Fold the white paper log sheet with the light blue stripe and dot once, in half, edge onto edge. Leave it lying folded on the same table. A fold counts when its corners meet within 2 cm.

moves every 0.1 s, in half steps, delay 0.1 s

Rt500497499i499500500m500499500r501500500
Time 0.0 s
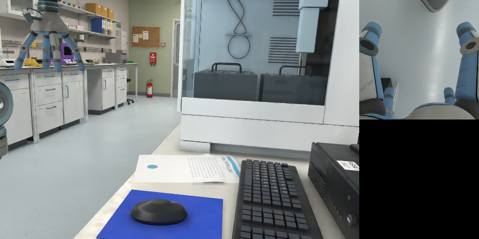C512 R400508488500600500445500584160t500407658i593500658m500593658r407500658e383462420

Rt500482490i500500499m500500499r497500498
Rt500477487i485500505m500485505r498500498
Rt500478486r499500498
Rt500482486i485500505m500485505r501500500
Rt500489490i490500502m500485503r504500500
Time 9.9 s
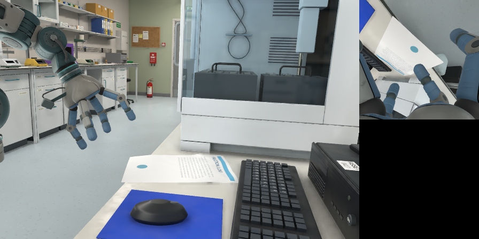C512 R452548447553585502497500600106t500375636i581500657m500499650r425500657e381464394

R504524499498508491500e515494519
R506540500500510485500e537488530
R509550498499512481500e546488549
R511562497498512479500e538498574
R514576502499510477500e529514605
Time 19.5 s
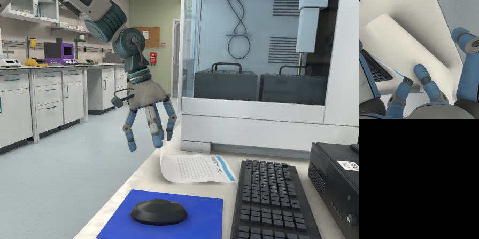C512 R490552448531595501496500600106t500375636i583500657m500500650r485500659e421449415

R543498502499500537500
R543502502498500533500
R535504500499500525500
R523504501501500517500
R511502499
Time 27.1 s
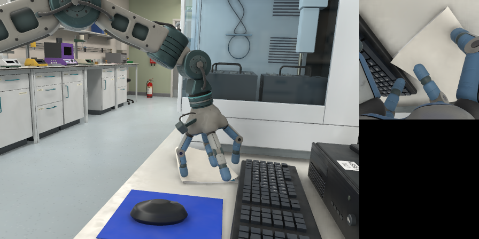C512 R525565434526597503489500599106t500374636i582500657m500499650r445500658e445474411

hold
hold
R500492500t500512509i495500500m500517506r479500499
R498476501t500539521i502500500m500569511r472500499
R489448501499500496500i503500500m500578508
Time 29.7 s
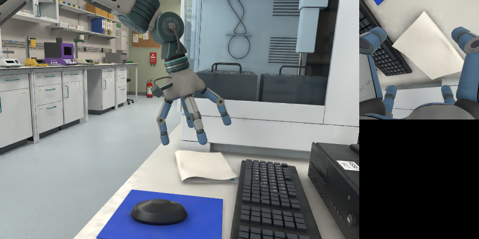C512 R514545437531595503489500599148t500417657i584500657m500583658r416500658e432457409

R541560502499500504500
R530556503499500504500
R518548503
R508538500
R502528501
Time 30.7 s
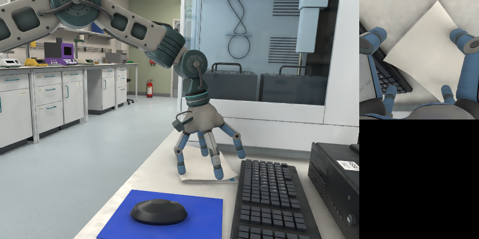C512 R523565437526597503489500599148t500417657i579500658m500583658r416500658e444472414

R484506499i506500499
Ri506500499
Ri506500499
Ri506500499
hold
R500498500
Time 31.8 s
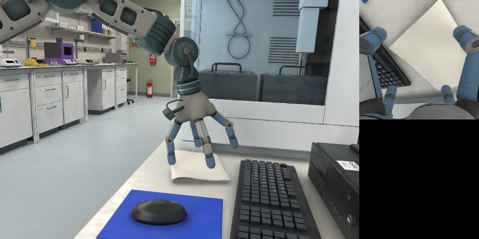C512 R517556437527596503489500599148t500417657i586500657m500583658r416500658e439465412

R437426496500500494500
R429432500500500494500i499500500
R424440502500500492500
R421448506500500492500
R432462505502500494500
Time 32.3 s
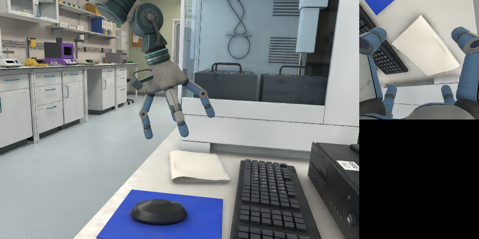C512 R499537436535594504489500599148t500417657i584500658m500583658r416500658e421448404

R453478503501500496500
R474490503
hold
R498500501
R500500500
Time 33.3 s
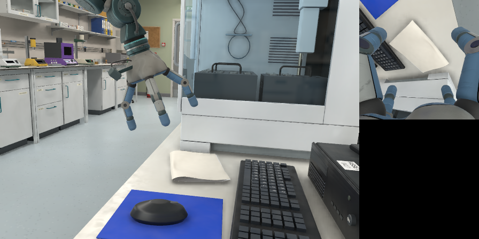C512 R490533437537593504489500599148t500417657i583500658m500583658r416500658e410442401

hold
hold
hold
hold
hold
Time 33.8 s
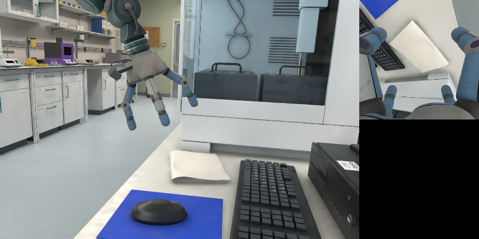C512 R490533437537593504489500599148t500417657i583500657m500583658r416500658e410442401

done
